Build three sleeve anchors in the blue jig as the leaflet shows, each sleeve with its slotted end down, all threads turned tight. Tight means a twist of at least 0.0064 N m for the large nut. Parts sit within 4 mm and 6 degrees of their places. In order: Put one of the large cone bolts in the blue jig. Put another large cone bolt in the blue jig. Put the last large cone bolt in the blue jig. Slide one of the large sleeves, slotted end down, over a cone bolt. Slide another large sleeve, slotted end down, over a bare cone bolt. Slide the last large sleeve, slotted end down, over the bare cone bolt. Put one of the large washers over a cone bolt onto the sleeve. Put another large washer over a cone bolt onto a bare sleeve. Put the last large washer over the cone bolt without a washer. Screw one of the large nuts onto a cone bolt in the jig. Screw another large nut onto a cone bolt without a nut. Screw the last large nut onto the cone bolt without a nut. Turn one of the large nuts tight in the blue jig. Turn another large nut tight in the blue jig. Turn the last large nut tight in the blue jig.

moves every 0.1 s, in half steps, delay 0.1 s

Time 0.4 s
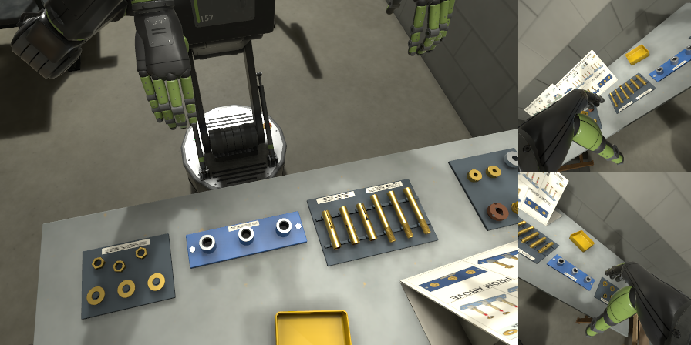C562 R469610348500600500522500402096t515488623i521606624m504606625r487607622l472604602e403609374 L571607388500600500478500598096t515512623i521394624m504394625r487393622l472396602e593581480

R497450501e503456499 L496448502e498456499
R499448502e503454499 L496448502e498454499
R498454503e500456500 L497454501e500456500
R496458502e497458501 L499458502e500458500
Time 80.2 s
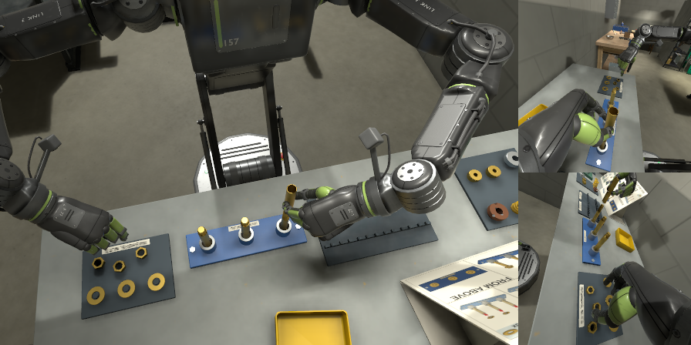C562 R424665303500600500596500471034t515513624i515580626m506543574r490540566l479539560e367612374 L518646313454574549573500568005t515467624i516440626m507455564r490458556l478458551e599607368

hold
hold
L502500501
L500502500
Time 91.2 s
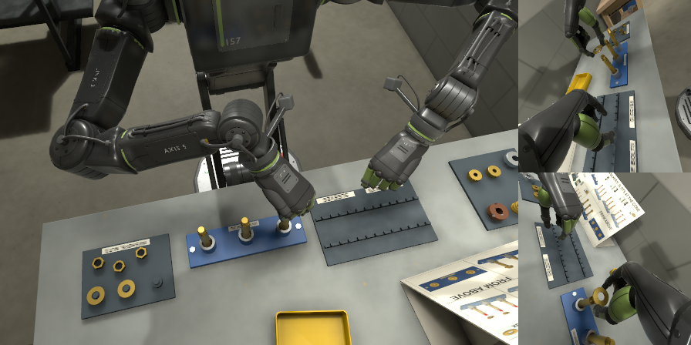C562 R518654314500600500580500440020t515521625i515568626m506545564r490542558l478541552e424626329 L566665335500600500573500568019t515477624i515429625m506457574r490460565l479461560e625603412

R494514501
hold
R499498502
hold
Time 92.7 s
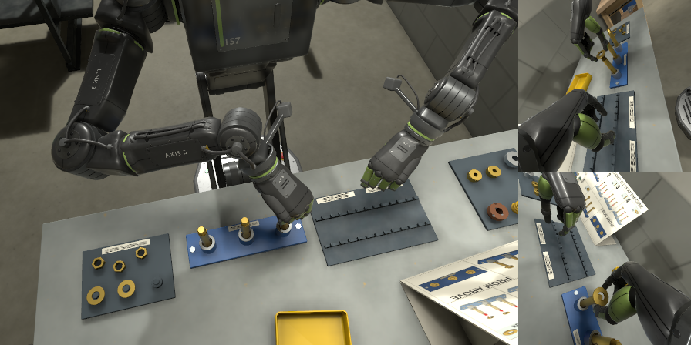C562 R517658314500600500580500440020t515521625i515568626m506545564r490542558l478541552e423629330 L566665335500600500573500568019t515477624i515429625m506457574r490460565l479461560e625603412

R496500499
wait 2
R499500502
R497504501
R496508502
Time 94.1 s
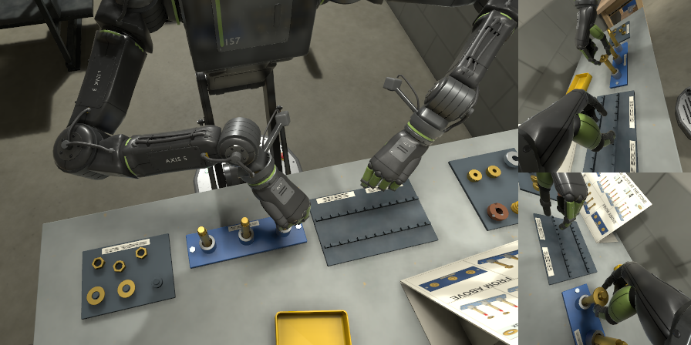C562 R517663313500600500580500440020t515521625i515568626m506545564r490542558l478541552e422632331 L566665335500600500573500568019t515477624i515429625m506457574r490460565l479461560e625603412

Rt500499500i500501500r500499500
R499496502t500497500i500503500r500499500
Rt500495500i500505500
Rt500490499i500512499m500499505r500500503l500499503
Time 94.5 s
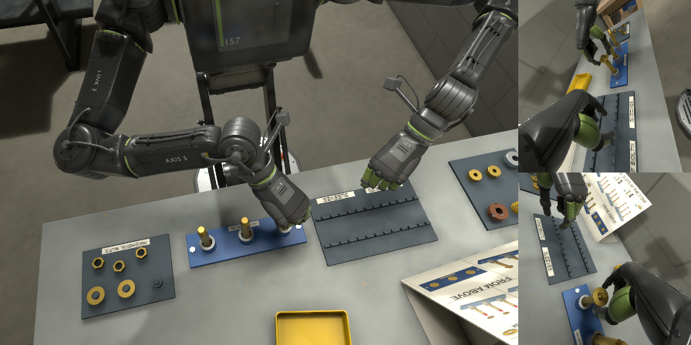C562 R517663313500600500580500440024t515519625i515571626m506545564r490541558l478541552e422632331 L566665335500600500573500568019t515477624i515429625m506457574r490460565l479461560e625603412

Rt500495500i500509500m500499507r500500504l500499504
Ri500505500m500499507l500499503
R496496502t500501500m500500505r500500502l500500502
R496486502r500500502l500500502
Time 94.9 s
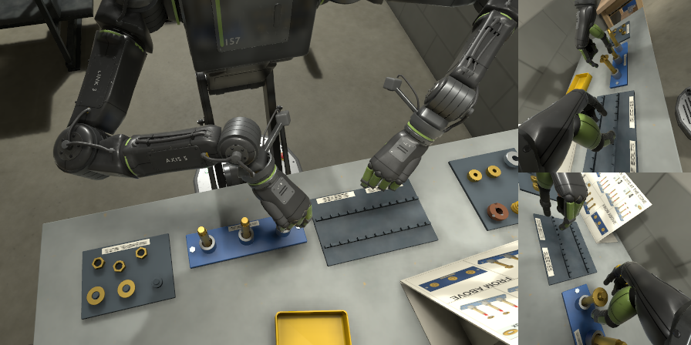C562 R517663313500600500580500440034t515512625i515581626m506543571r490541562l478540556e422632331 L566665335500600500573500568019t515477624i515429625m506457574r490460565l479461560e625603412

R496470502m500500502r500500502
R490450501r500500502l501500502
R479440498r500500502
R446456490500502500500
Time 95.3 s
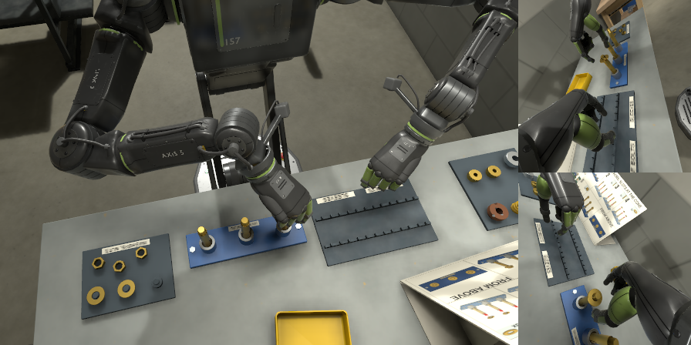C562 R515655313500600500580500440034t515513624i515581626m506543574r490541564l478540558e422629330 L566665335500600500573500568019t515477624i515429625m506457574r490460565l479461560e625603412

R415482484r500499501l500500501
R396496479500502500500r500499501l500499501e408488533
R395498480500502500500e408486540 Le499498497
R397498481
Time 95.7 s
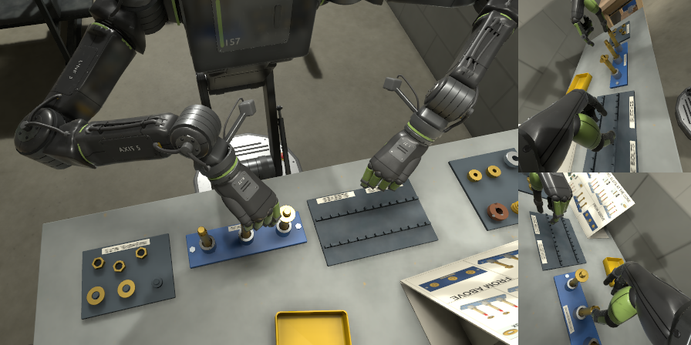C562 R498652309500600500579500439034t515513624i515581626m506543574r490540566l478539560e408625334 L566665335500600500573500568019t515477624i515429625m506457574r490460565l479461560e625603412

R400500481500504500500
R397502477
R397500477502502501500
R396500479502502501500
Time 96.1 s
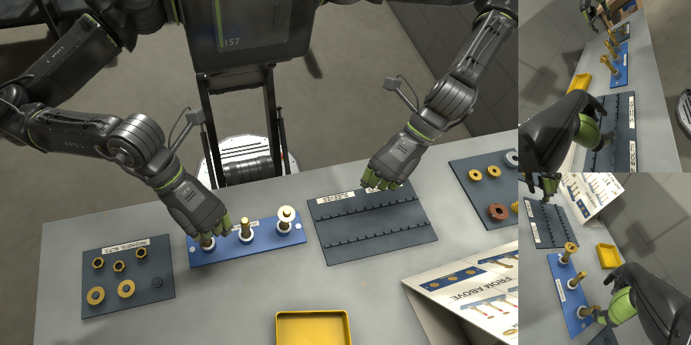C562 R476652304500600500578500437034t515513624i515581626m506543574r490540566l478539560e390623345 L566665335500600500573500568019t515477624i515429625m506457574r490460565l479461560e625603412

R399504478500502500500
R404512472500504500500
R411522464
R421536457500502500500
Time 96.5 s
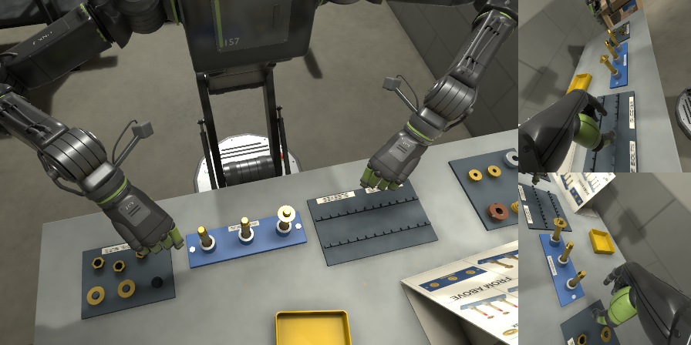C562 R454654298500600500576500435034t515513624i515581626m506543574r490540566l478539560e378619358 L566665335500600500573500568019t515477624i515429625m506457574r490460565l479461560e625603412

R428548449500502500500
R432552447499504502500e497502505
R435552449
R439552454
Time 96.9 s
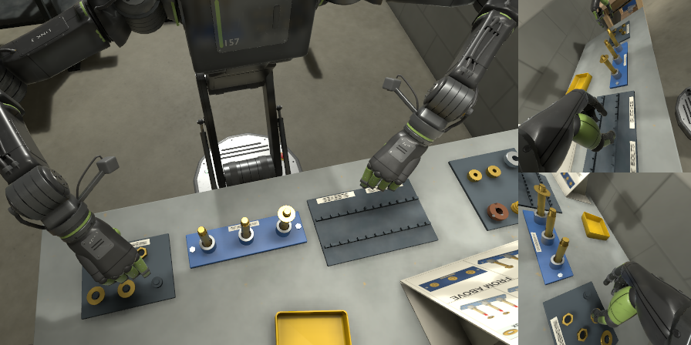C562 R439665287500600500575500434034t515513624i515581626m506543574r490540566l478539560e375619362 L566665335500600500573500568019t515477624i515429625m506457574r490460565l479461560e625603412

R451556465500502500500
R470558480
R486558493
R497536501
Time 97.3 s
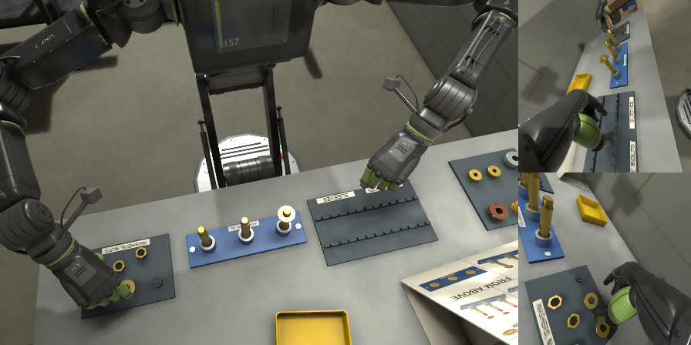C562 R430677280500600501575500433034t515513624i515581626m506543574r490540566l478539560e376622361 L566665335500600500573500568019t515477624i515429625m506457574r490460565l479461560e625603412

R501512503
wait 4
R502496501
hold
hold
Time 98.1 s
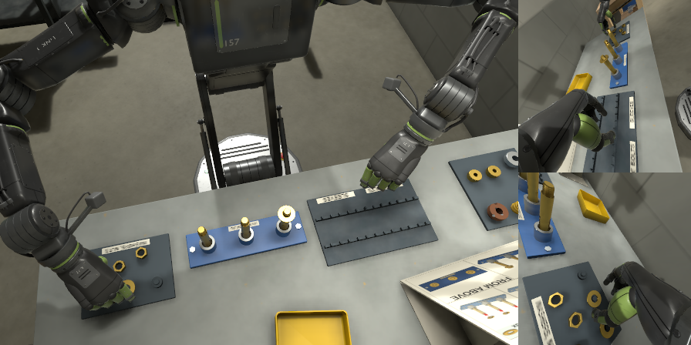C562 R430681280500600500574500433034t515513624i515581626m506543574r490540566l478539560e377624361 L566665335500600500573500568019t515477624i515429625m506457574r490460565l479461560e625603412

hold
R501520498
R502542497
R501544498
R501530498
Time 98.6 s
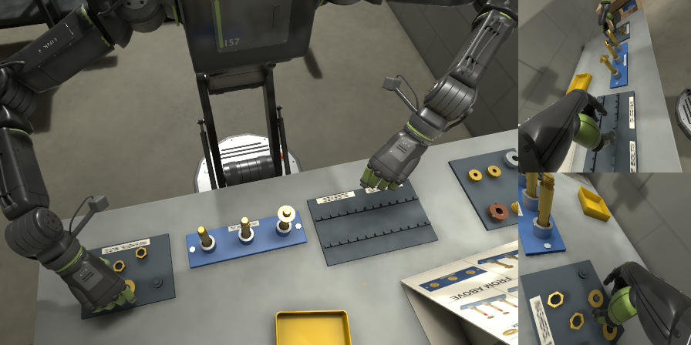C562 R430685279500600500575500433034t515513624i515581626m506543574r490540566l478539560e378626360 L566665335500600500573500568019t515477624i515429625m506457574r490460565l479461560e625603412

R499514502
R501504503
hold
hold
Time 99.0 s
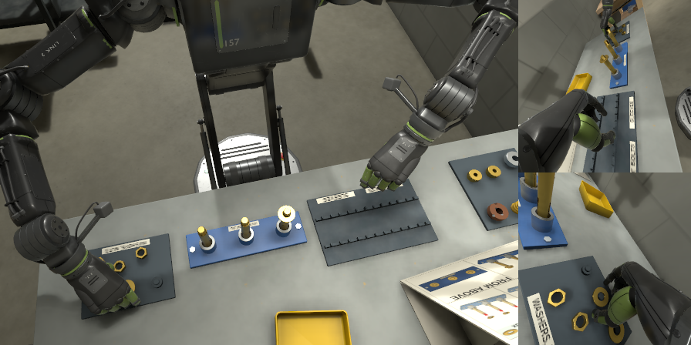C562 R430690279500600500575500433034t515513624i515581626m506543574r490540566l478539560e378628360 L566665335500600500573500568019t515477624i515429625m506457574r490460565l479461560e625603412

Rt500505500i500495499
hold
Rt500505500i500495500
Rt500504500i500496500
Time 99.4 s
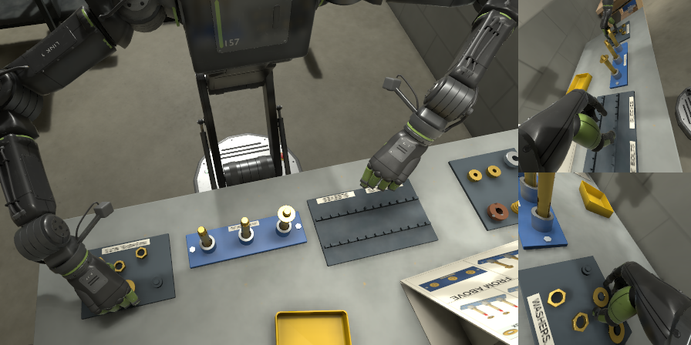C562 R430690279500600500575500433028t515517624i515576625m506543574r490540566l478539560e378628360 L566665335500600500573500568019t515477624i515429625m506457574r490460565l479461560e625603412

Rt500504500i500495500
Rt500504500i500495500
Rt500504500i500495500
Rt500499500i500495500
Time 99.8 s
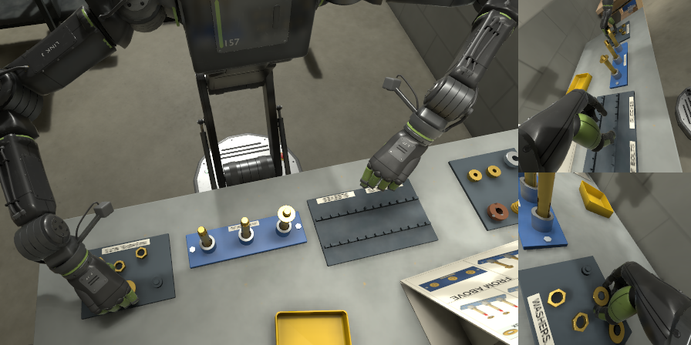C562 R430690279500600500575500433022t515521624i515572625m506543574r490540566l478539560e378628360 L566665335500600500573500568019t515477624i515429625m506457574r490460565l479461560e625603412

Ri500498500
R499496502t500505499i501496499
R499484502t500510499i501494499m500500497r500500497l501500497
R502466501t500509499i501493499
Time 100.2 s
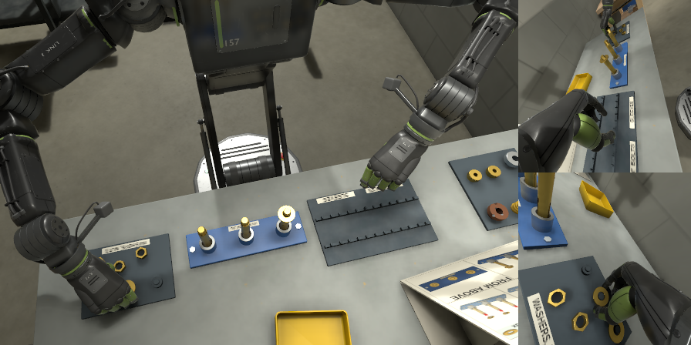C562 R430689279500600500575500433021t515521624i515570625m507543574r490540566l478539560e378628360 L566665335500600500573500568019t515477624i515429625m506457574r490460565l479461560e625603412

R505440503m500500497r500500497
R512420508i501492498m500500497r500500497l501501497
R526416522t501506499m500500497
R544426539m500500497r500500497l500501498
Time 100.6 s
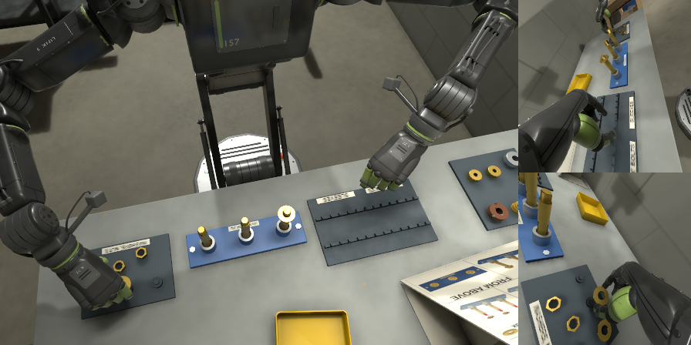C562 R432676279500600500574500433019t515522625i515570625m507543569r490540561l479539555e377624360 L566665335500600500573500568019t515477624i515429625m506457574r490460565l479461560e625603412

R553432550
R560434554t500508499m500500497r500501498l500501498
R563436554e499480497
R564438552
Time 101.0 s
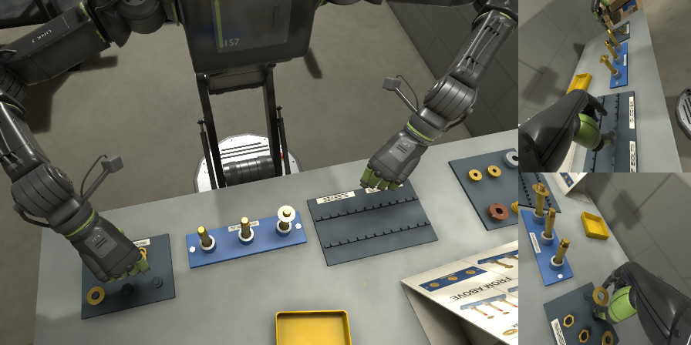C562 R443662290500600500574500433020t515522625i515569625m507543566r490540559l479540553e375620362 L566665335500600500573500568019t515477624i515429625m506457574r490460565l479461560e625603412

R570446547m500501499r500501499
R575458543
R584470537
R590482531
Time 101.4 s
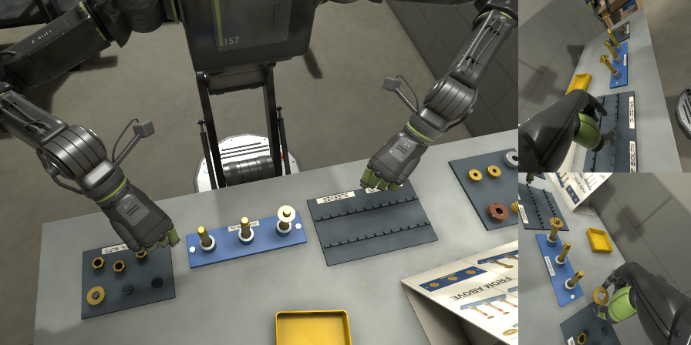C562 R459651299500600500574500433020t515522625i515569625m507544564r490541558l479541553e378618358 L566665335500600500573500568019t515477624i515429625m506457574r490460565l479461560e625602412

R596492528
R599498525e562514440
R600500526
R596502526
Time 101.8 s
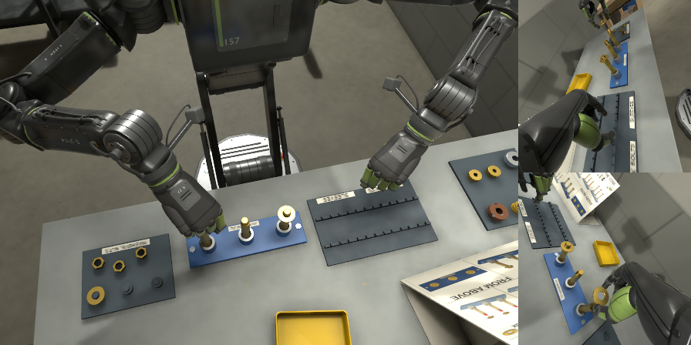C562 R480651305500600500574500433020t515522625i515569625m507544564r490541558l479541553e389621346 L566665335500600500573500568019t515477624i515429625m506457574r490460565l479461560e625602412

R579506522
R555516515
R528526509
R508532503
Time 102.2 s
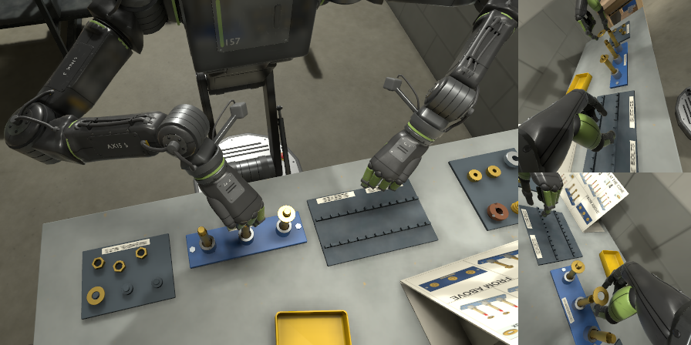C562 R495653309500600500574501433020t515522625i515569625m507544564r490541558l479541553e403625336 L566665335500600500573500568019t515477624i515429625m506457574r490460565l479461560e625603412

R497522501
hold
hold
R499498502
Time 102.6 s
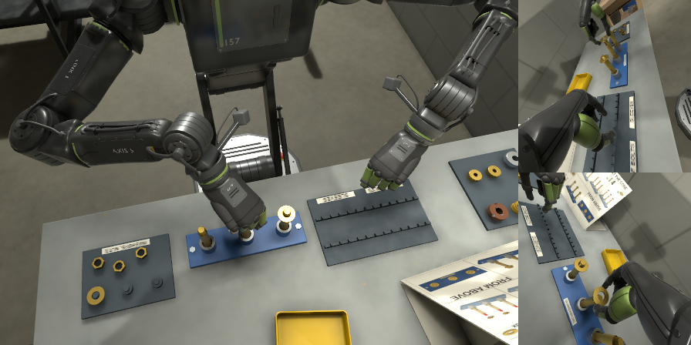C562 R495657309500600500575500433020t515522625i515569625m507544564r490541558l479541553e404627337 L566665335500600500573500568019t515477624i515429625m506457574r490460565l479461560e625603412

R499500502
R494506498
R489510498
hold
Rt501508498i500494499r499501499
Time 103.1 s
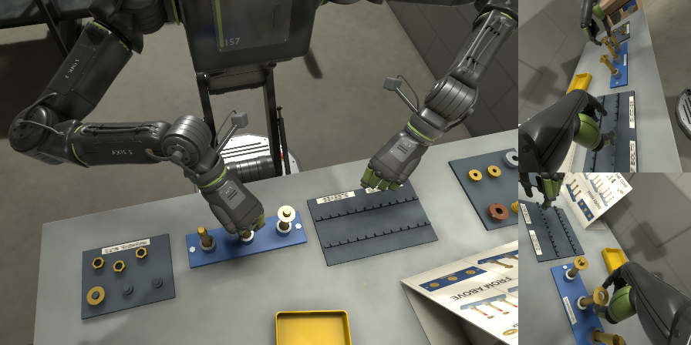C562 R494659308500600500574500433020t515522625i515569625m507544564r490541558l479541553e403628338 L566665335500600500573500568019t515477624i515429625m506457574r490460565l479461560e625603412

R499498502
hold
hold
R499498502
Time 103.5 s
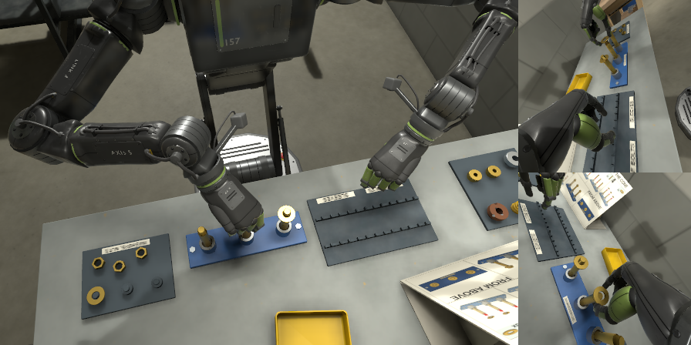C562 R494659308500600500575500433020t516522624i514570625m507544564r490542557l478541552e402628338 L566665335500600500573500568019t515477624i515429625m506457574r490460565l479461560e625603412

hold
R499500502
R500504500
R500510500
R499512502
R499516502
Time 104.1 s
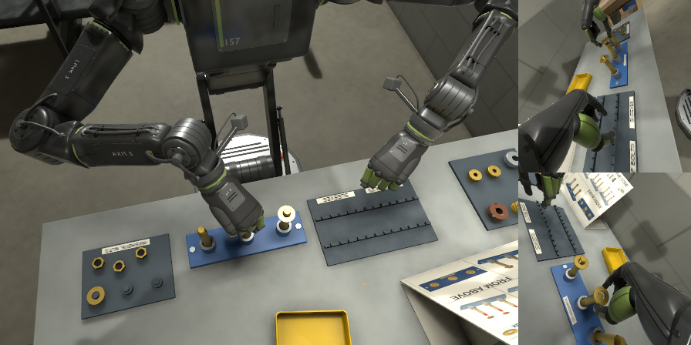C562 R495660308500600500575500433020t516522624i514570625m507544564r490542557l478541552e403629338 L566665335500600500573500568019t515477624i515429625m506457574r490460565l479461560e625603412

R499514502
hold
hold
hold
